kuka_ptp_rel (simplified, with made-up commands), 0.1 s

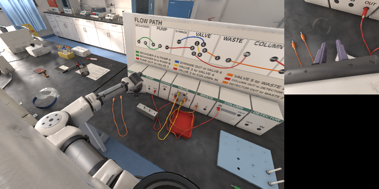R joints -91 88 94 106 -65 -66 -49, 723 355 115, 44 24 -87, 48 -88 1, 26. Torso joints 684. Base. Head 30 44. Camera 241 41 660, 62 36 -69, 50 -87 0

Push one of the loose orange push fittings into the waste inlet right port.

PTP_REL {A1 -0.61, A2 0.21, A3 -0.17, A4 -2.57, A5 -1.17, A6 0.60, A7 1.62}
SET_torso({t1 -3.7})
